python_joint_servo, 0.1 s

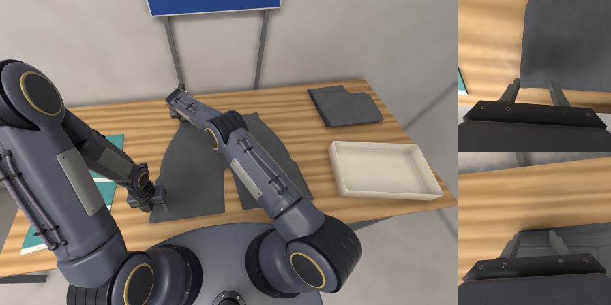R joints -27 94 -12 26 -25 48 40, 712 97 50, 44 -1 -90, -1 -100 1, 60. L joints -9 41 -20 133 -33 13 27, 292 220 51, -10 -1 -99, -1 -100 1, 60. Torso joints 579. Base. Head -8 58. Camera 42 -8 778, 52 -7 -85, -14 -99 0
right.servo_j([-0.480, 1.636, -0.204, 0.462, -0.429, 0.835, 0.704])
right.gripper.move(0.060)
left.servo_j([-0.164, 0.716, -0.349, 2.325, -0.578, 0.235, 0.469])
left.gripper.move(0.060)
torso.move(0.579)
base.move(0.000, 0.000, 0.000)
head.move(-0.139, 1.012)

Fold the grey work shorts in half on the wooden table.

right.servo_j([-0.473, 1.659, -0.205, 0.442, -0.429, 0.830, 0.705])
left.servo_j([-0.171, 0.760, -0.359, 2.316, -0.579, 0.200, 0.480])
